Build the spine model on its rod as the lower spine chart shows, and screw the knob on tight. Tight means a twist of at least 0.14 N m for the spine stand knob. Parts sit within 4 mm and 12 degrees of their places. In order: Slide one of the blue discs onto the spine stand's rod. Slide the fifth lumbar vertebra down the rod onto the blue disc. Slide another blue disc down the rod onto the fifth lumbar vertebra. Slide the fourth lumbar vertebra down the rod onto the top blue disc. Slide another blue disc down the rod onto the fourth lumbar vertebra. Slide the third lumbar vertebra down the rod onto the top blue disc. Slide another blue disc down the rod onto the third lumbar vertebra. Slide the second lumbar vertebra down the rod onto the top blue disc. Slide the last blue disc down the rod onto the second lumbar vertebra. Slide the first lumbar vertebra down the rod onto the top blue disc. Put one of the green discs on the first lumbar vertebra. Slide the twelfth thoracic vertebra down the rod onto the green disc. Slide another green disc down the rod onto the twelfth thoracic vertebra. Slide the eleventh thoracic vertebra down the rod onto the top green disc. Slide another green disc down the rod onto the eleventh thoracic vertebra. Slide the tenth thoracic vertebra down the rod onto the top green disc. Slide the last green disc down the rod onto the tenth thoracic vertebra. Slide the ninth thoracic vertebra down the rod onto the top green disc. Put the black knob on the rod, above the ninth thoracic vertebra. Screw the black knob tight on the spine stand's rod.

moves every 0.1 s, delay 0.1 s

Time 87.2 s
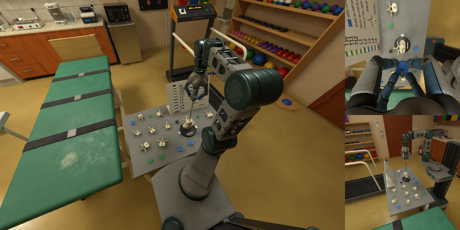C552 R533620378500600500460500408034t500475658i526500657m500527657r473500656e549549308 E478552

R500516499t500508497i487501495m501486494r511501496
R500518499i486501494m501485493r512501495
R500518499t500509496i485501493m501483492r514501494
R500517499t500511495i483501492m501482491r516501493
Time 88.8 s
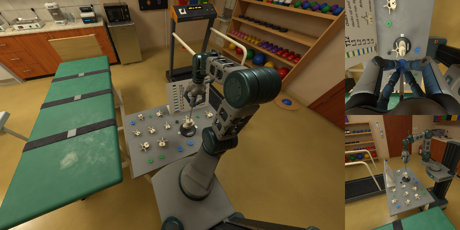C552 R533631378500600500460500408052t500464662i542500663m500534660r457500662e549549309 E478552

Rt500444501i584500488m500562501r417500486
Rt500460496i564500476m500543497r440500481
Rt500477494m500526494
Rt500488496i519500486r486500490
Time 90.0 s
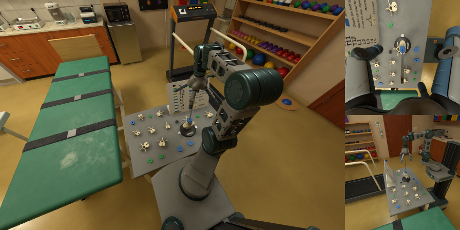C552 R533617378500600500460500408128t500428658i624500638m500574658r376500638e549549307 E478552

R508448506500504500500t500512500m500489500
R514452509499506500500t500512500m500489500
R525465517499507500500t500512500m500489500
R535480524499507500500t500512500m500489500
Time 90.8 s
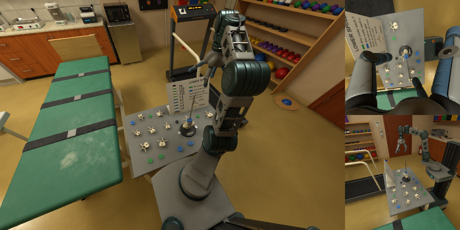C552 R556601393499600500444499417079t500452658i624500638m500550658r376500638e551551324 E478552

R536534525501507499500t500502499i499500500m500496499r501500500e520510521
R532536522501508499500t500506499i497500502m500489499r503500503e526513517
R530540518501508500500t500497501i502500498m500500501r499500499e523513515
R529544517501507500500i501500500e517512515
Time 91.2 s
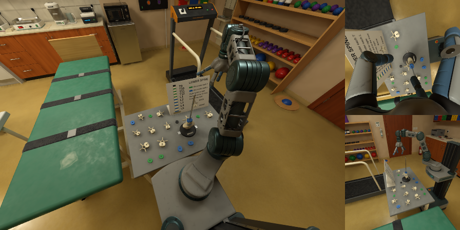C552 R570615402500600499435499424067t500457657i622500639m500542657r378500640e559556332 E478552

R525547516501507500500e513512514
R523548513501508500500i501500499e512512514
R520550512501508500500e511513515
R516552512501508499500i501500499e509514516
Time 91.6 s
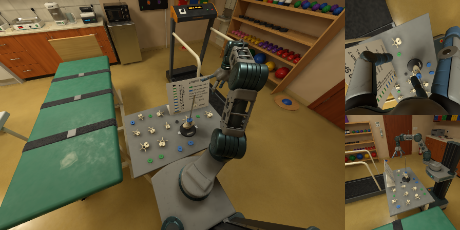C552 R580635408499600499428499431074t500453657i623500638m500546658r376500639e565562339 E478552

R513554510501508499500
R512554507501507500500
R510554507501507500500
R508554507500508500500
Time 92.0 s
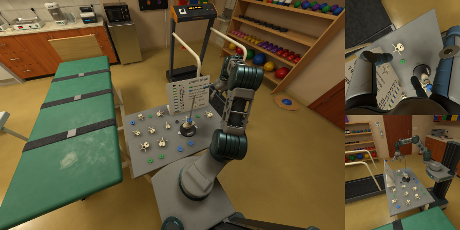C552 R585657412499600500421499439074t500453657i624500638m500546658r376500639e568569346 E478552

R506555505500508499500
R505555502501507499500
R505554500501506499500
R504553500501505500500
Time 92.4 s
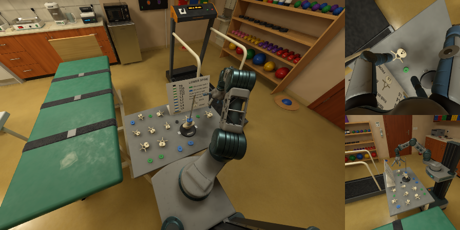C552 R587679413500600499415500447074t500453657i624500638m500546658r376500639e571578354 E478552

R502547500
R501539500501501500500
R500526500
R500515499
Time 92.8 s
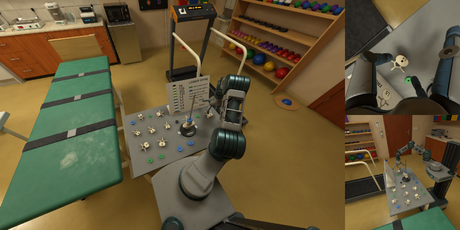C552 R588696413500600500414499450074t500453657i624500638m500546658r376500639e572586359 E478552

R500506500
hold
R500500500
hold
hold
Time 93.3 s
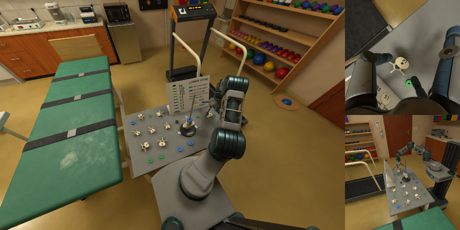C552 R588697413500600500414500450074t500453657i624500638m500546658r376500639e572587359 E478552

Rr502500502
Rr507500506
hold
Rr507500506
Rr507500505
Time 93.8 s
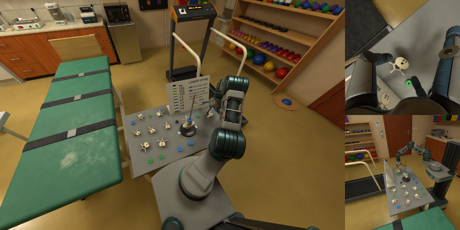C552 R588697413500600500414500450074t500453657i624500638m500546658r383500644e572587359 E478552

Rr507500505
Rr507500505
Rr507500505
Rr507500505
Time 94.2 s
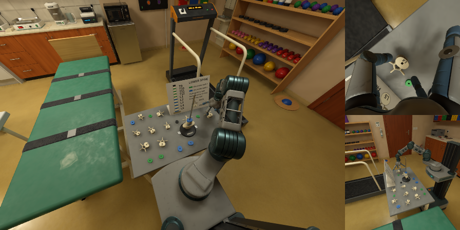C552 R588697413500600500414500450074t500453657i624500638m500546658r391500650e572587359 E478552

hold
Rr501500501
Rr498500499
Rr497500498
R500501500
R499504500
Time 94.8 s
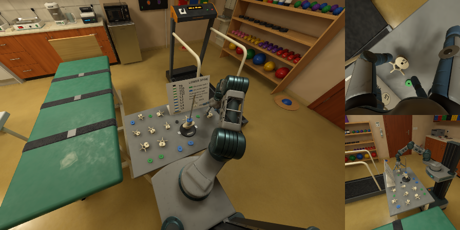C552 R588697413500600500414500450074t500453657i624500638m500546658r393500652e572587359 E478552

R499508501r499500499
R499513501
R499517501
R499520500
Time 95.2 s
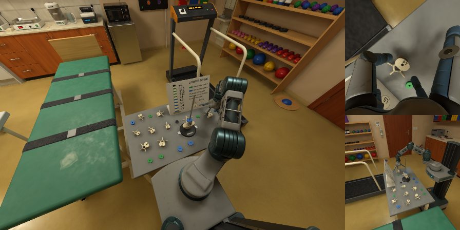C552 R587703414500600500414500450074t500453657i624500638m500546658r392500651e572590361 E478552

R499519500
R499517500
R499513500e501510501
R499509500e501508500
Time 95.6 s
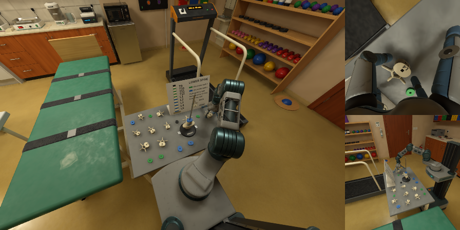C552 R587710413500600500414500449074t500453657i624500638m500546658r392500651e573595363 E478552

R500504500
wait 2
R500500500
hold
Rt500505500m500495500r484500487
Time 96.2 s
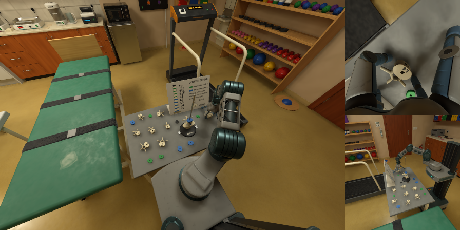C552 R587711414500600500414500450074t500453657i624500638m500546658r392500651e573596363 E478552

hold
Rt500505500m500495500
Rt500505500m500495500
Rt500505500m500495500
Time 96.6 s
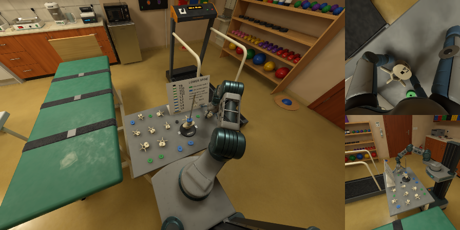C552 R587711414500600500414500450063t500459657i624500638m500541658r377500639e573596363 E478552

Rt500505500m500495500
Rt500505500m500495500
Rt500505500m500495500
Rt500505500m500495500
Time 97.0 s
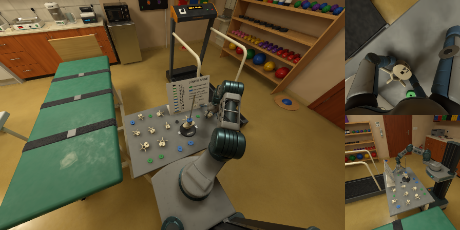C552 R587711414500600500414500450050t500466657i624500638m500535657r377500639e573596363 E478552

Rt500505500m500495500
Rt500501500m500498500
Rt500505498i497500502m500491497r501500500
Rt500509496i493500506m500484494r504500503
